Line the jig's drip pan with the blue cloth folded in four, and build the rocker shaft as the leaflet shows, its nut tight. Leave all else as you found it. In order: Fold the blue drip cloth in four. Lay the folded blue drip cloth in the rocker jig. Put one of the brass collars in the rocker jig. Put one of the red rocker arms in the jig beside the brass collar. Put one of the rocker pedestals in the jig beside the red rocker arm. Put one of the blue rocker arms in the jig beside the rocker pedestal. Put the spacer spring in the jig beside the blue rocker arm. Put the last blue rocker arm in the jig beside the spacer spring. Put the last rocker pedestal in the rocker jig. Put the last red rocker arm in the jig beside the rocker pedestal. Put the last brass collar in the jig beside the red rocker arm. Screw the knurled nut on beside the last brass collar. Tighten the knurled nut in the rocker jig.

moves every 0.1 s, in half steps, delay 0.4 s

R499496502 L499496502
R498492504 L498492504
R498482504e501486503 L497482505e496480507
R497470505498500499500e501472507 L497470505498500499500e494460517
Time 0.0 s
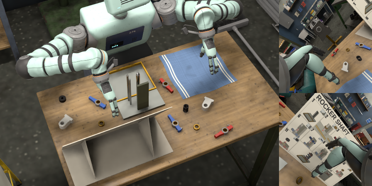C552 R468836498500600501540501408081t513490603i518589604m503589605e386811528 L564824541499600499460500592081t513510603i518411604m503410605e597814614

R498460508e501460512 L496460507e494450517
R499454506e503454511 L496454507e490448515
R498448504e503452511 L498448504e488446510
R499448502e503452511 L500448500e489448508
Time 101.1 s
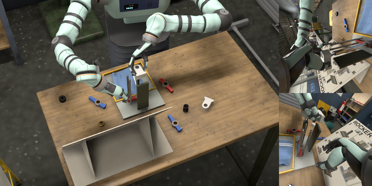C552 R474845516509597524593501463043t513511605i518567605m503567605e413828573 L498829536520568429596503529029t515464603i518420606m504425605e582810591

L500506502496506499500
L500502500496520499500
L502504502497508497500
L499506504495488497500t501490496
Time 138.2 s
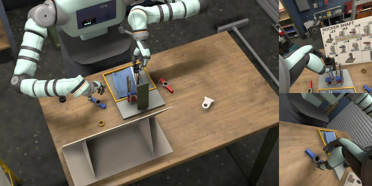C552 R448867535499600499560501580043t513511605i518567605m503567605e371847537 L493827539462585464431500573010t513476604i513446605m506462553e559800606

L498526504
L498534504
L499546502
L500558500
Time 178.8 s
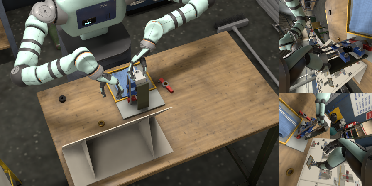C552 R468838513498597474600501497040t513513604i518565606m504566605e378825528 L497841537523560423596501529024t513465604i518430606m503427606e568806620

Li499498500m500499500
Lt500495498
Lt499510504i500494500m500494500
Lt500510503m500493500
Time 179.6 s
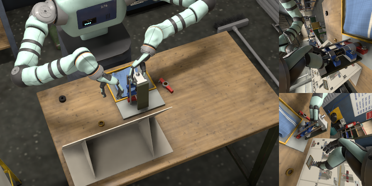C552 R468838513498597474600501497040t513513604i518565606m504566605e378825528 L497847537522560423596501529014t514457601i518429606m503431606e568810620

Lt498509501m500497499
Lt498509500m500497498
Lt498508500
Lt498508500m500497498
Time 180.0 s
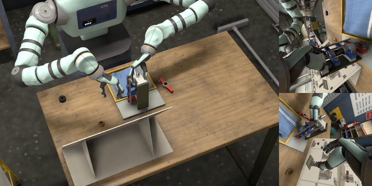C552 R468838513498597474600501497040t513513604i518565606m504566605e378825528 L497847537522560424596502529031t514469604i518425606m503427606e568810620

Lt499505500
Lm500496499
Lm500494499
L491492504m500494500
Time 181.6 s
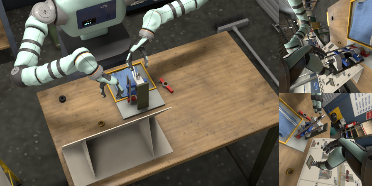C552 R467838513498597474600501497040t513513604i518565606m504566605e378825528 L496835550523564427595501531049t510483605i518424606m502419605e569800627

L571564510552482525500
L571574503550482526500
L562582503543482525500
L552580504538484522500
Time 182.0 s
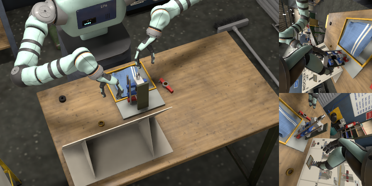C552 R467838513498597474600501497040t513513604i518565606m504566605e378825528 L505842558521586453591501542047t510482605i518424606m502419605e570794636

L537562508529488517500
L520540508519492512500
L509516505509496505500
L501502503
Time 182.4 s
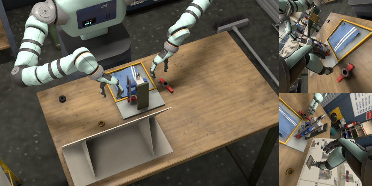C552 R468838513498597474600501497040t513513604i518565606m504566605e378825528 L520860560506599489584501554047t510482605i518424606m502419605e572799638

hold
hold
L499514497t502506500m502502500
L502532492i500506500m502508500
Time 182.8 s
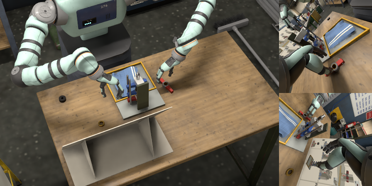C552 R468838513498597474600501497040t513513604i518565606m504566605e378825528 L524868561498600501582501558047t510482605i518424606m502419605e572804637

L499540493498500499500i500510500m501512500
L497538496m500512500e498516483
L497532501t501498499i500497499m500499499
L497524501t501493499i500499500m500499500
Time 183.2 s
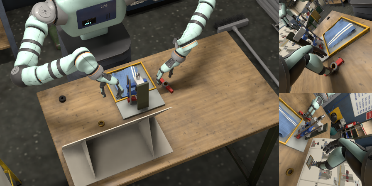C552 R468838513498597474600501497040t513513604i518565606m504566605e378825528 L524871561499600501582500558049t511484605i518424606m503420605e572805637

L497514501t500501500i500501500m500501500
Lt500498500i500507500m500505500
Lt500494499i500510499m500507499
Lt500502500i500501500m500503500
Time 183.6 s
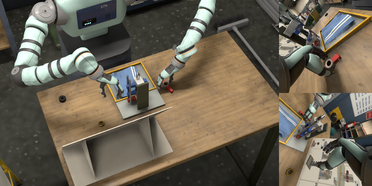C552 R468838513498597474600501497040t513513604i518565606m504566605e378825528 L524879559499600501582500558044t513486605i518431605m503429605e572809634

Lt500499500i500502500m500502500
Lt500502500i500504500m500504500
Lt500501500m500505500
Li500505500m500505500
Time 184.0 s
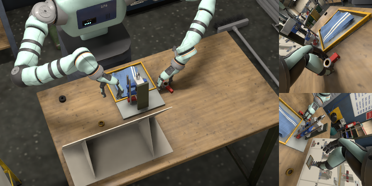C552 R468838513498597474600501497040t513513604i518565606m504566605e378825528 L524881559499600501582500558034t513482604i518438605m503433605e572810633

Li500505500m500505500
Li500505500m500505500
Li500500499m500505500
Li500498500m500505500
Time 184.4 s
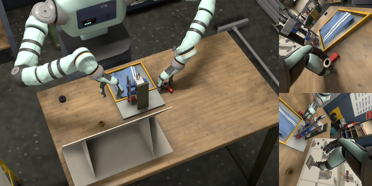C552 R468838513498597474600501497040t513513604i518565606m504566605e378825528 L524880559499600501582500558032t513484604i518441605m503437605e572810633

Li500498500m500505500
Lm500505500
Lm500505500
Lm500505500
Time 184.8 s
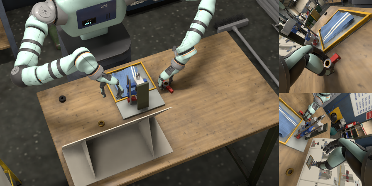C552 R468838513498597474600501497040t513513604i518565606m504566605e378825528 L524880559499600501582500558028t513484604i518444605m503443605e572810633

Lt500495499i500502499m500500499
Lt500492499i500504499m500500499
hold
L499494502i500503500m500503499
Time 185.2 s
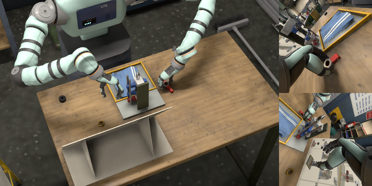C552 R468838513498597474600501497040t513513604i518565606m504566605e378825528 L524880559499600501582500558027t513485604i518442605m503448605e572810633

L497484501t500493499i500504499
L496472500t500492499i499505499m500504499
L497470501i499505499
L498474504t501491498
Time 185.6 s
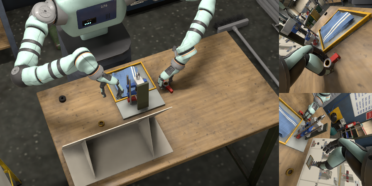C552 R468838513498597474600501497040t513513604i518565606m504566605e378825528 L524880559499600501582500558024t513482604i518444605m503447605e572810633

L499482502t501489498i500507498m501504498
L497492501t501488498m501505498
Li500508498
Lt501488497m500505498
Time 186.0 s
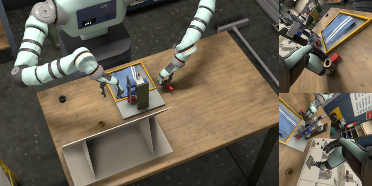C552 R468838513498597474600501497040t513513604i518565606m504566605e378825528 L524876559499600501582500558023t513482604i517445605m503448605e572808634

L502494505500502500500
L516488522500510500500
L532484543500518500500
L546490562500526500500
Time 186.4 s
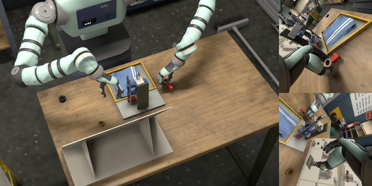C552 R468838513498597474600501497040t513513604i518565606m504566605e378825528 L524875559499600501582500558022t513481605i518445605m504448605e572807634

L555496572500530500500
L551508567502528501500
L539520554502522501500
L525526538503514499500
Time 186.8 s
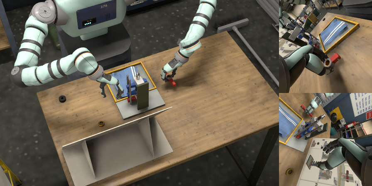C552 R468838513498597474600501497040t513513604i518565606m504566605e378825528 L529873566499600501587501550022t513481604i518445605m503448605e573806639

L511524522501508498500
L502516510
L498508504
L496502503
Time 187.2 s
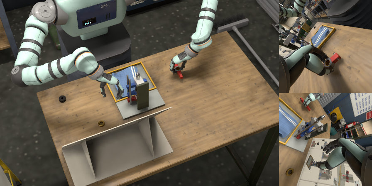C552 R468838513498597474600501497040t513513604i518565606m504566605e378825528 L539876579499600501594501533022t513481604i518445605m503448605e573806650

hold
hold
hold
Lt500494499i500504499m500502499
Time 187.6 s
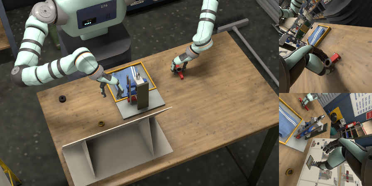C552 R468838513498597474600501497040t513513604i518565606m504566605e378825528 L540880580499600501595501530022t513481604i518445605m503448605e573807651

Lt500499500i500501500m500501500
Lt500501500i500499500m500499500
Lt500501500i500498500m500498500
Lt500502500i500497500m500497500
Lt500502500i500497500m500497500
Lt500507500i500492500m500488500
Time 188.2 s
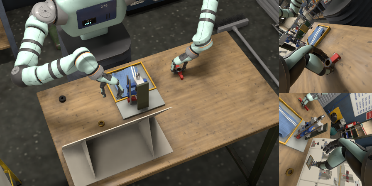C552 R468838513498597474600501497040t513513604i518565606m504566605e378825528 L540880581499600501595500530023t513482604i518445605m503448605e573807651

Lt500505500
Lt500502500
hold
Li500499500
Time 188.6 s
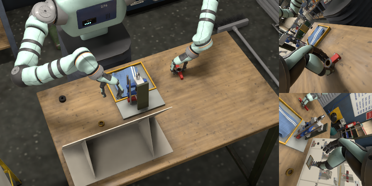C552 R468838513498597474600501497040t513513604i518565606m504566605e378825528 L540880581499600501595500530028t513484604i518442605m503445605e573807651

hold
R504484509504496500500 L500488500
R520464522513492500500 L502474501
R539450538518488500500 L507456504500496500500
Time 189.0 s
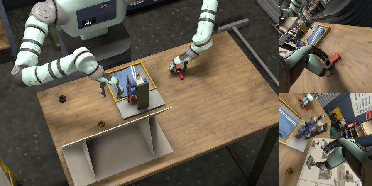C552 R468838513498597474600501497040t513513604i518565606m504566605e378825528 L540880581499600501595500530040t513488604i518435605m503434605e573807651

R553444554522488500500 L514440507500490500500e493468519
R564446567521492499500 L530434511500480500500e491460529
R571454575516498499500 L555434515500464500500
R573470581512502499500 L578448518500454500500
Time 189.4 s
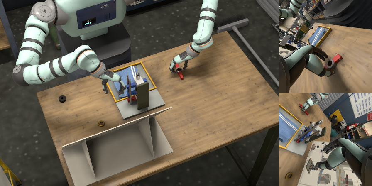C552 R471833516499598481600501502040t513513604i518565606m504566605e380822528 L541876581499600501595500531040t513487604i518435605m503434605e573806652

R572484583505506498500 L595466520500448500500
R575496582501510498500e582486516 L604480520500444500500
R577504583501512498500 L610486523500444500500
R574512583498512499500 L603490524500450500500
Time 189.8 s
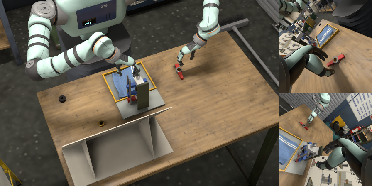C552 R486823531499600494600502506040t513513604i518565606m504566605e395813526 L550863583499600501587500550040t513487604i518435605m503434605e571798660

R574524583496510498500 L586488522501458498500
R571538580495510497500 L557490516501472498500
R567548571495508497500 L522492509499488497500
R567560562e572536544 L501496503
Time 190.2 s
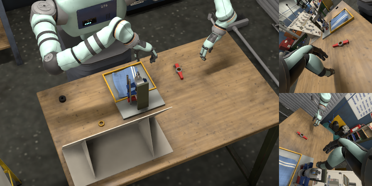C552 R504823550498600496600502498040t513513604i518565606m504566605e413808530 L574859587498600500559501581040t513487604i518435605m503434605e568793669

R567572557497498496500
R564580551499492497500
R556580545501484498500
R547582536505478498500
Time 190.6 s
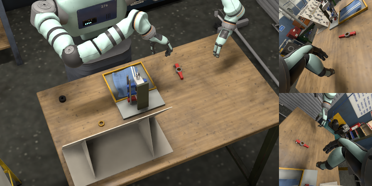C552 R520833566497600493600502492040t513513604i518565606m504566605e430807537 L585858590498600500544501590040t513487604i518435605m503434605e567792672

R541588526508472497500e523556534
R532578517508472497500e516532526
R520556508508478497500e511514517
R510532503505486498500e506506510
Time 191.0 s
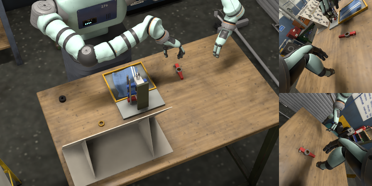C552 R534851577498600493600502500040t513513604i518565606m504566605e443818548 L585858590499600500544500590040t513487604i518435605m503434605e567792672

hold
R498498499501498498500
hold
hold
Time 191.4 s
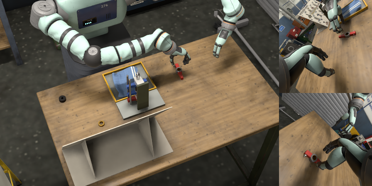C552 R541866580498600499598502518040t513513604i518565606m504566605e447825554 L585858590499600500544500590040t513487604i518435605m503434605e567792672

hold
hold
R494496499 L496496500
hold
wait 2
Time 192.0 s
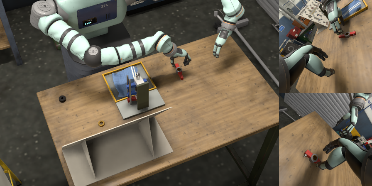C552 R541867580499600500598501520040t513513604i518565606m504566605e447825554 L585858590499600500544501590040t513487604i518435605m503434605e567792672

R498518508500506500500e504498505
R499538511500510500500e505498507
R498542508500508500500e505498507
R495542504500506500500e505498507
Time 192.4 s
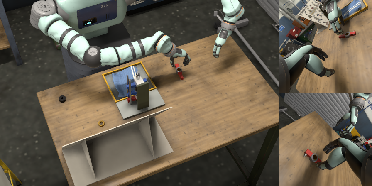C552 R541867580499600500598501520040t513513604i518565606m504566605e447825553 L584858590499600500545500590040t513487604i518435605m503434605e567792672

R496536503e505500507
R496524503e503502506
R495512502e503504504
hold
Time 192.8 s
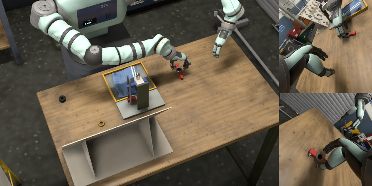C552 R541875581499600500599501515040t513513604i518565606m504566605e448824554 L585858590499600500544501590040t513487604i518435605m503434605e567792672

hold
hold
Rt500505500i500494500m500495500
hold
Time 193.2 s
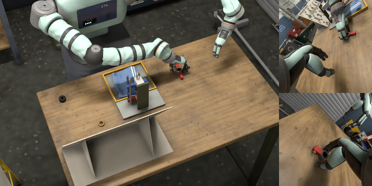C552 R541880581499600500599501514040t513513604i518566606m504566605e448824555 L584858590499600500545500590040t513487604i518435605m503434605e567792672

Rt500505500m500495500
Rt500504500i500493500m500495500
Rt500504500m500495500
Rt500504500i500493499m500495500
Rt500504500i500492499m500495500
Rt500501500i500497499m499500500
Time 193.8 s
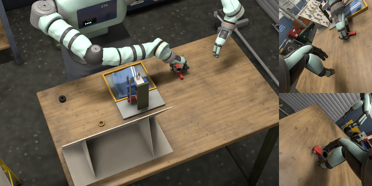C552 R541880581499600500599501514032t513517604i518562606m504561605e448824555 L585858590499600500544501590040t513487604i518435605m503434605e567792672

Rt500506499i500495499m500499500
Rt501512497i500493498m500498499
Rt501515496i500490497m500496498
hold
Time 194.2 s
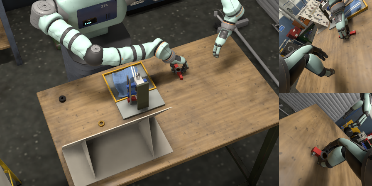C552 R541880581499600500599501514025t513519605i518557606m504556605e448824555 L584858590499600500545501590040t513487604i518435605m503434605e567792672

Rt501514496i499489497m500495498
hold
hold
hold
R496484503e504482500
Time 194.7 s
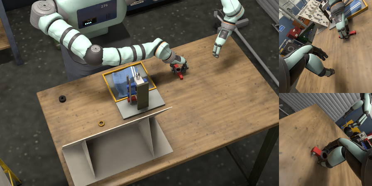C552 R541880581499600500599501514023t513521604i518556605m503556605e448824555 L584858590499600500545500590040t513487604i518435605m503434605e567792672

R497470505e507462499
R498466504e506462501
R497470501e504472502 L497496501
R496480503e504486502
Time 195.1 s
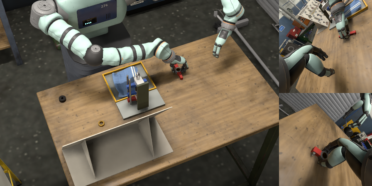C552 R541880581499600500599501514022t513521604i518556605m503555605e448824555 L584858590499600500544501590040t513487604i518435605m503434605e567792672

Re503498504
hold
hold
hold
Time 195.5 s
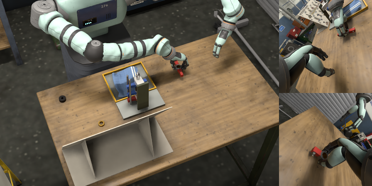C552 R541874582499600500599501514022t513521604i518556605m503555605e449817554 L585858589499600500545501590040t513487604i518435605m503434605e567792672

hold
R487474486500514500500
R475450471498528499500
R459432461498538499500
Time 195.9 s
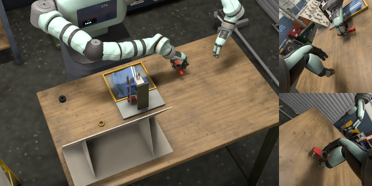C552 R541874582499600500599501514022t513521604i518556605m503555605e449816554 L585858589499600500544501590040t513487604i518435605m503434605e567792672

R451420456500544500500
R451416455499548502500
R453418455499548502500
R453418455499548502500
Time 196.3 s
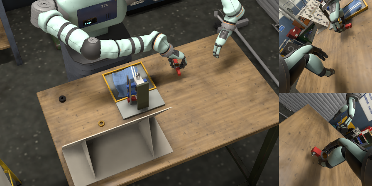C552 R538867577499600499600501500022t513521604i518556605m503555605e447811551 L585858589499600500545501590040t513487604i518435605m503434605e567792672

R454416454499550502500e470418505 Le502504496
R453418451501550503500e471420512
R452424450502550501500
R449432451502550501500
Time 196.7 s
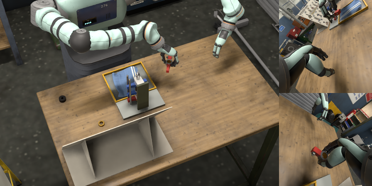C552 R527850567499600500594501465022t513521604i518556605m503555605e439794546 L585858589499600500545501590040t513487604i518435605m503434605e567792672

R444440451500550500500
R437452447500548500500
R431464442502548501500t502514496m500497499
R429480445503546499500
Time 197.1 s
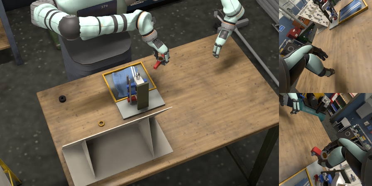C552 R517834556499600501574501432022t513521604i518556605m503555605e431777547 L585858589499600500545501590040t513487604i518435605m503434605e567792672

R435494452501540498500
R452506466500528500500
R472510481500518500500
R487506491
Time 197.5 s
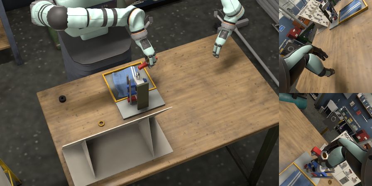C552 R504825544501600503545502411022t513521604i518556605m503555605e421766548 L585858590499600500545501590040t513487604i518435605m503434605e567792672

R494500499
hold
hold
R492500503
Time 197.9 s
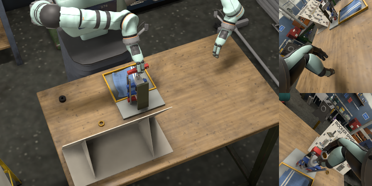C552 R495827538503600503527502404022t513521604i518556606m503555605e415763548 L584858589499600500545501590040t513487604i518435605m503434605e567792672

R489504503
R489506503500498500500
R488508505
R491510504
R496514503
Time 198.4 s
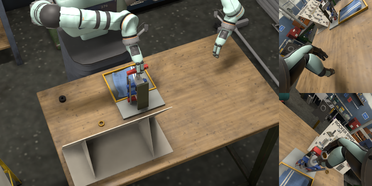C552 R494827538503600503527502404022t513521604i518556606m503555605e415763547 L585858589499600500545501590040t513487604i518435605m503434605e567792672

R496518503
R496520503
R497520501
R496522503
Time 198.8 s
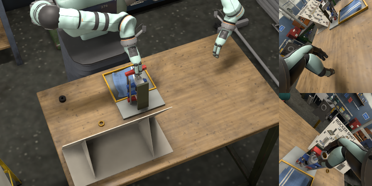C552 R493830538503600503528502404022t513521604i518556606m503555605e414764547 L585858589499600500544501590040t513487604i518435605m503434605e567792672

R498526504
R499522502t501511498i499488497m501497499
R496516503t500506499i500489497m500498500
R494512503
